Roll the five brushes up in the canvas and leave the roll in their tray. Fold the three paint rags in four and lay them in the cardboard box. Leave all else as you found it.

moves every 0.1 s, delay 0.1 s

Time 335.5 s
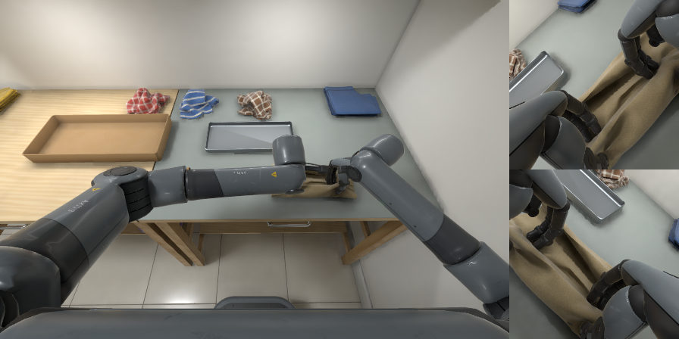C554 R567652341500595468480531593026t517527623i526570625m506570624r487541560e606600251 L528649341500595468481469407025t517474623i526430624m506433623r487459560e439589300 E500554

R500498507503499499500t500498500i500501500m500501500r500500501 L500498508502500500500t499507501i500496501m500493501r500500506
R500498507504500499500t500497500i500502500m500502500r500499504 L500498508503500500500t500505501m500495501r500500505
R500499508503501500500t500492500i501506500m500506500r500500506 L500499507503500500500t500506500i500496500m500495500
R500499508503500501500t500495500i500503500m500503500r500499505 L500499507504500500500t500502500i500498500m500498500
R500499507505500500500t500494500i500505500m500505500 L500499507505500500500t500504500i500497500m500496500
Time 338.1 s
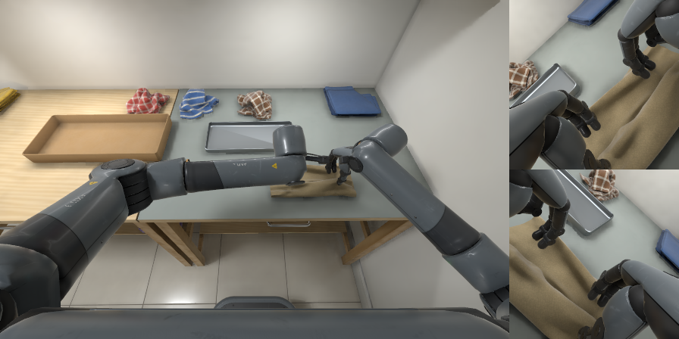C554 R567646347501597474479525595038t517520624i526575625m506576624r487540566e607599254 L528644347500597474480474405040t517481623i526425625m506424624r487459566e439586302 E500554

R500496487484500500500t500502500i500499500m500499500 L501495487484500500500t500500501r500500501
R499496488484500500500t500499501i500500501m500500501 L500496487485500500500t500499500i500501500
R499498488485500500500t500501500 L500497488486500500500t500495499i500503499m500503499r500500499
R499500489487500500500t500505499i500497500m500497500r500500498 L500499489487500500500t500500499i500501500m500501500r500500501
R500501490488500500500t500501500i500498500m500499500r500500499 L500500489488500500500t500497500i500502500m500501500r500500499
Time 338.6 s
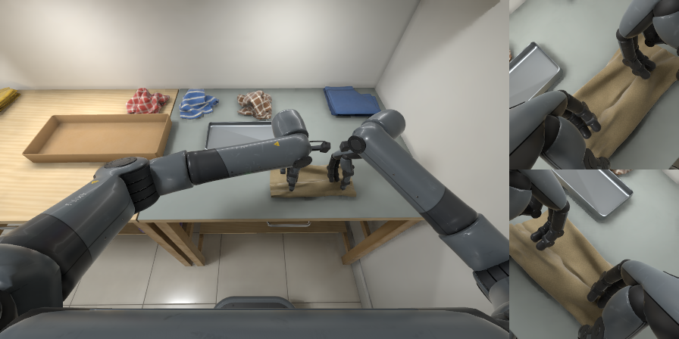C554 R567643339501585448479551584034t517523624i526573625m506574625r487540567e606596262 L528641339501585448480449416035t517478623i526427624m506427624r487460566e442586302 E500554

R500501489489500500500t500504499i500497499m500498499 L500500490489500500500t500500501m500501501r500500501
R500501489489500500500t500498500i500499500m500498500r500500501 L500501490489501500500i500501500m500501500
R500501490489500500500 L500501490489501500500t500495500i500502500m500503500r500500499
R500500495493500500500 L500501493493500500500t500499500i500499500m500501500r500500501
Lt500496499i500502500m500502500r500500499
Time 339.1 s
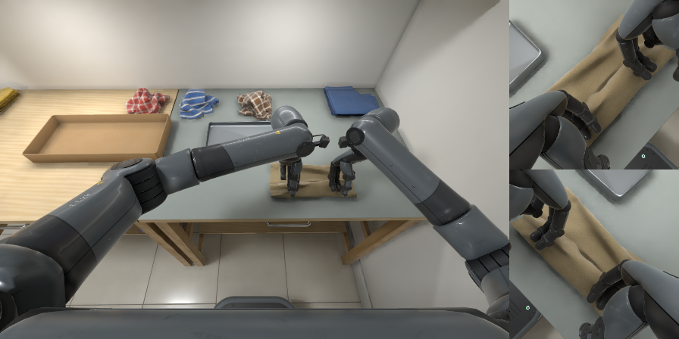C554 R567644333500573431479567571029t517525623i526570625m506570624r487540566e604596266 L528641333500572431480433429030t517476624i526430624m506429624r487460566e445586302 E500554

Lt500502500i500500501r500500501
R500500499 Li500501500
hold
R500502499 L500501500m500499500
R500503499 L500503500i500499500
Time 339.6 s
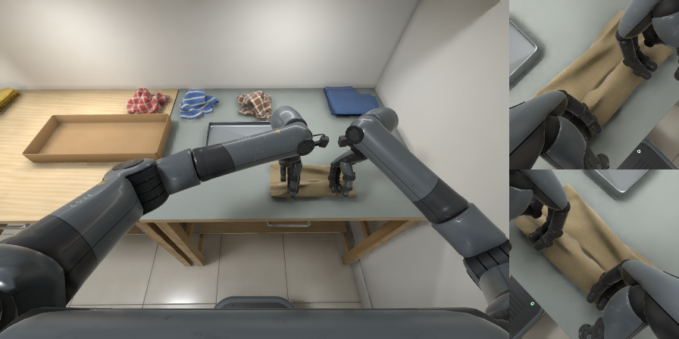C554 R567643332501571430479569570030t517524623i526570625m506570624r487540567e604596266 L528641332500571430480431430029t517476623i526431625m506431624r487460567e445587302 E500554

R499504499 L499504499
R499504499 L499504499
R500504499 L500504499
R500503500 L501504499
R500502500
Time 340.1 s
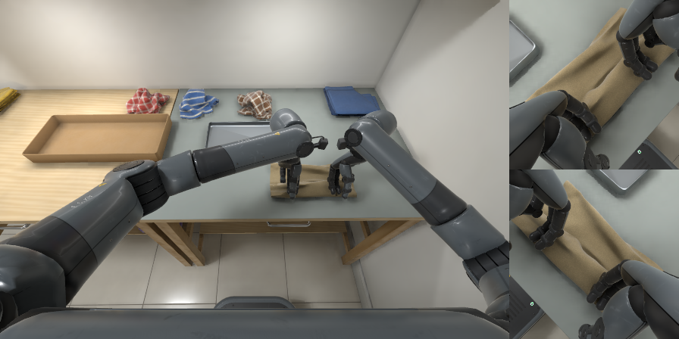C554 R567645332501571430479569570030t517524623i526570625m506570624r487540567e604596265 L528643332500571430480431430030t517476623i526430625m506430624r487460567e445587302 E500554

hold
hold
hold
hold
hold
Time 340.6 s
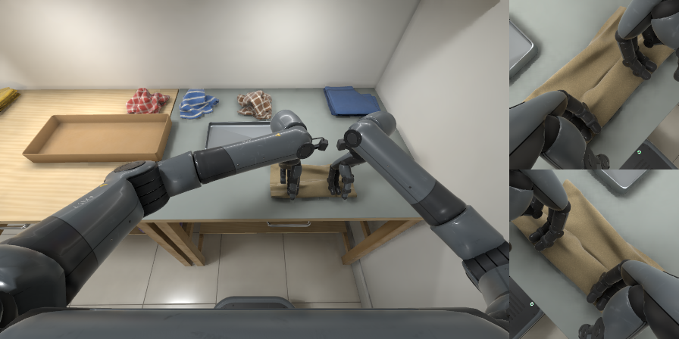C554 R567646332501571430479569570030t517524623i526570625m506570624r487540567e604596265 L528644332500571430480431430030t517476623i526430625m506430624r487460567e445587301 E500554

hold
hold
hold
R500500500 L499501500
R500501501
R500502501 L499501501
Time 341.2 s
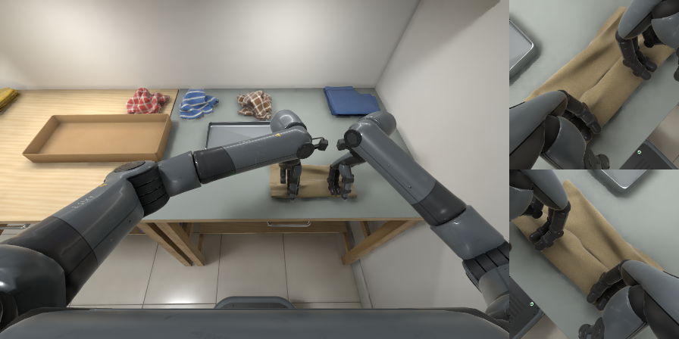C554 R567646332501571430479569570030t517524623i526570625m506570624r487540567e604596265 L528644332500571430480431430030t517476623i526430625m506430624r487460567e445587301 E500554

R500502502 L500501502
R500501504 L500500504e502495503
R500500506 L500500506
R500500507 L500500507
R500500507 L500500507
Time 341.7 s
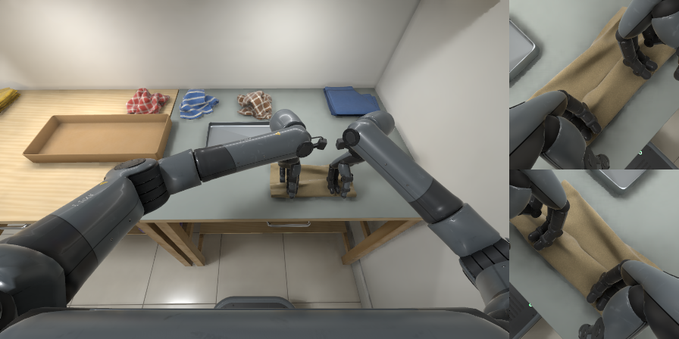C554 R567647333501571430479569570029t517524623i526570625m506570624r487540567e603596267 L528644334500571430480431430030t517476623i526430625m506430624r487460567e446586302 E500554

R500500507501500500500 L500500507501500500500
R500500507 L499501508
R500501507m500502501 L500501507m500499501
R500501507 L500501507
R500501508501500500500m500503501 L500501507501500500500
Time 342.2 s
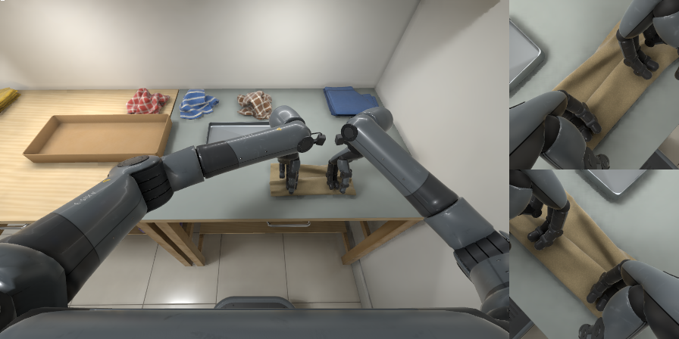C554 R567647337501572431479568570029t517524623i526570625m506568624r487540567e601596270 L528644338500572430480432430029t517476623i526430625m506432624r487460567e448585303 E500554

R500501508 L500501507m500497501
R500501507m500504501 L500501507
R500500507 L500501507m500497501
R500501507501500500500m500504501 L500501507500500500500
R500501507 L500501507501500500500m500497500
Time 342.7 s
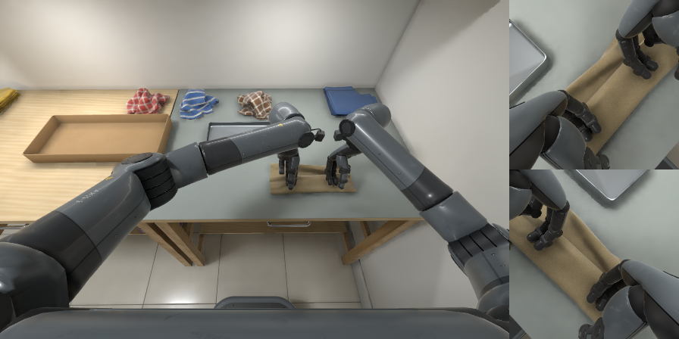C554 R567647342501573431479567571029t517524623i526570625m506569625r487540567e600595273 L528644342500573431480433429029t517476623i526430625m506431625r487460567e450584304 E500554

R500500507 L500501507m500497500
R500501507m500504501 L500501507m500497500
R500501507500500500500 L501501507
R500501507 L501501508501500500500
R500501507501500500500m500503500 L500501508
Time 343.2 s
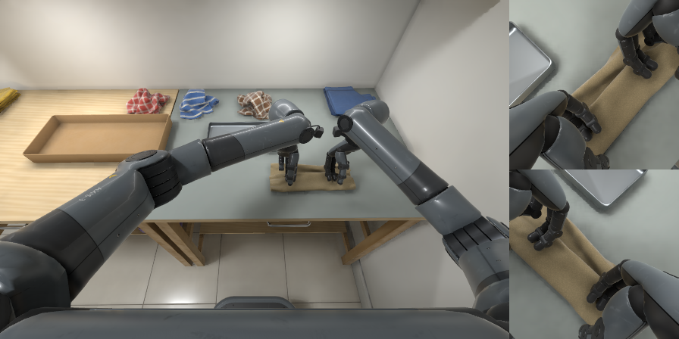C554 R567647345501574432479566572030t517524623i526570625m506570625r487540567e599595276 L528644345500573432480433428029t517476623i526430625m506431624r487460567e453582304 E500554

R501501507m500503500 L500501507
R501501507 L500500507m500497501
R500501507 L500500507
R500501507 L500500507501500500500
R500501506501500500500 L500500506
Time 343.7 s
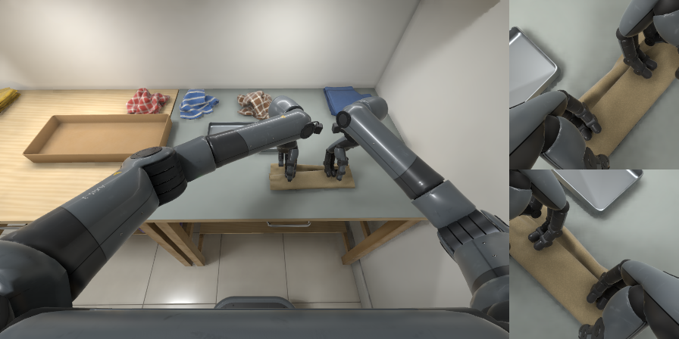C554 R567647349501574433479566573030t517524623i526570625m506571625r487540567e597594279 L528644349500574433480434428030t517476623i526430625m506429625r487460567e455581305 E500554

L500500504
R500500501m500501501
Rm500500501 Lm500500501
Lm500501500
hold
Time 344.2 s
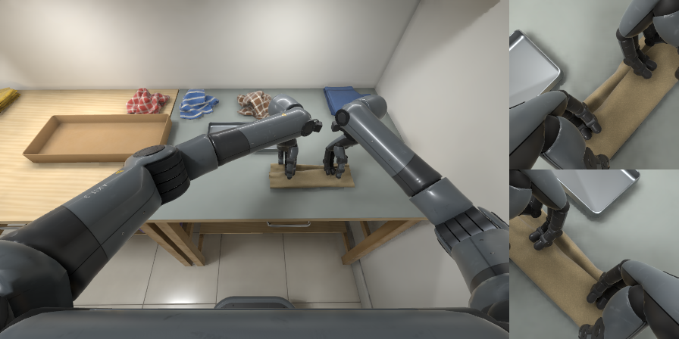C554 R567647351501575434479565573030t517524623i526570625m506571625r487540567e596594280 L528644351500574433480435427031t517476623i526430625m506428625r487460567e456580305 E500554

Rm500500499 Lm500501499
hold
Lm500501500
Rm500499500
hold
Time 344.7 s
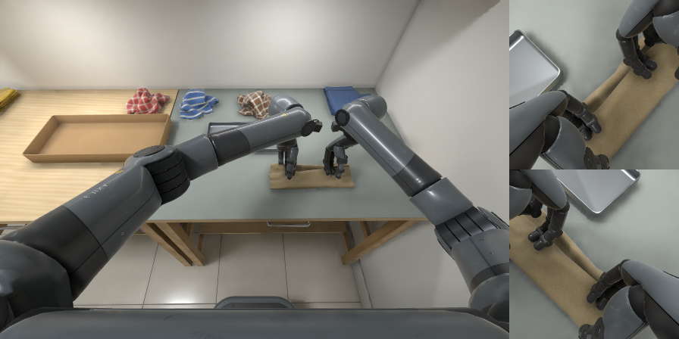C554 R567647351501575434479565573030t517524623i526570625m506571624r487540567e596594279 L528644351500574433480435427030t517476623i526430625m506429625r487460567e456580305 E500554

hold
hold
hold
R500496500t500499500i500501500m500502500 L500497500501500500500t500502500i500499500m500499500
R500492499502500500500t500497500i500503500m500503500 L500493499502500500500t500503500i500498500m500497500
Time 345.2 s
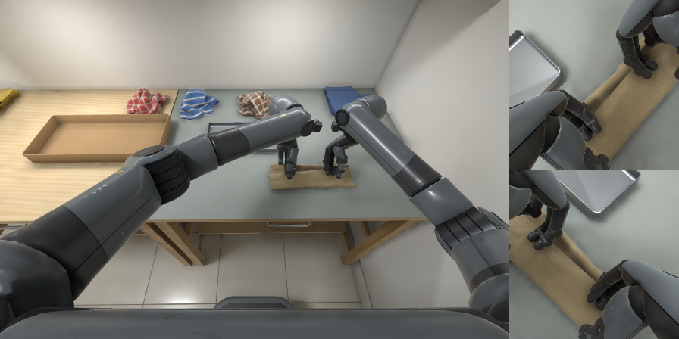C554 R567647351501575434479565573030t517524623i526570625m506570624r487540567e596594279 L528644351500574433480435427030t517476623i526430625m506430625r487460567e456580305 E500554

R500490499 L500491499502500500500i500498500
R500492498503500500500t500497500i500503500m500503500 L500492499503500500500t500502500i500498500
R500496499508500500500t500496500i500504500m500504500 L500495499508500500500t500504500i500496500m500497500
R501500499513500500500t500497500i500502500m500503500 L500500498513500500500t500502500i500497500
R500502498515500500500t500494501i501506500m500506500 L500502497515500500500t500505500i501495500m500495500
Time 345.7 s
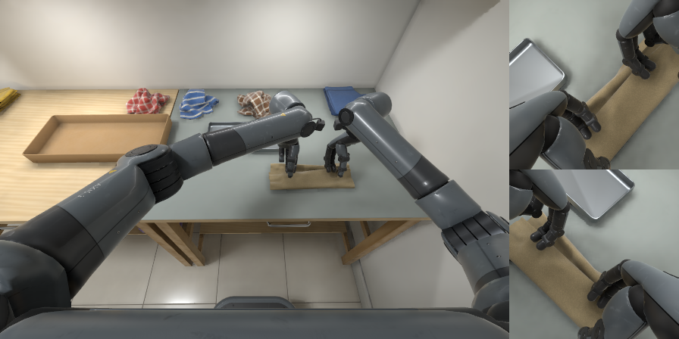C554 R567644351501579439479560578038t517520623i526574625m506574624r487540567e599594276 L528641351500579439480440422037t517480623i526427625m506427625r487460567e452581305 E500554

R500502497516500500500t500497501i500502500m500502500 L500502496515500500500t500502500i500498500m500498500
R500502497516500500500t500493500i501507500m500506500 L500502497515500500500t500507500i501494500m500494500e483504498
R500503498515500500500t500498500i500502500m500501500 L500503497515500500500t500502500i500498500m500498499
R500503498515500500500t500494500i501506500m500506500 L500503497516500500500t500507500i501494500m500494499
R500502498515500500500t500498500i500502500m500502500 L500502497516500500500t500502500i500499500m500498500
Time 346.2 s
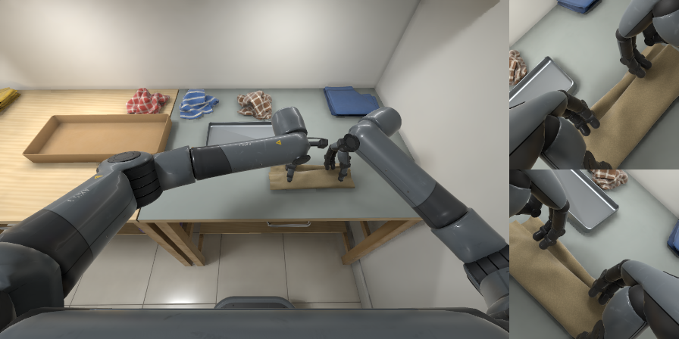C554 R567645351501593464479535591052t517513624i527581625m506581625r487540567e604597263 L528643350500593464480464409050t517486624i527420625m506420625r487460567e442584304 E500554

R500502497516500500500t500493500i501507500m500507500e507503474 L500502496515500500500t500507500i501494500m500493500
R500503497516500500500t500498500i500502500m500502500 L499503496515500500500t500502500i500498500m500498500
R500504498515500500500t500493500i501506500m500507500 L500504496515500500500t500507500i501493500m500494500
R500504498514500500500t500492500i501508500m500508500 L500504497514500500500t500506500i501493500m500494500
R499505498509500500500 L500505498509500500500
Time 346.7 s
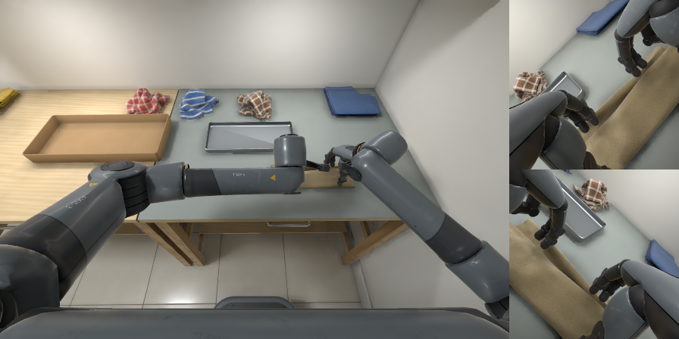C554 R567646351501600492479508598064t516507624i527587625m506587625r487540567e607600249 L528644349500600492480492402062t516492624i527414625m506414624r487460567e437588301 E500554

R499506499504500500500m500504500 L500507500504500500500i500498500
R499508501 L501508500
R500508500 L500507500
R500507500 L500506500e500499500
R500507499 L500506500
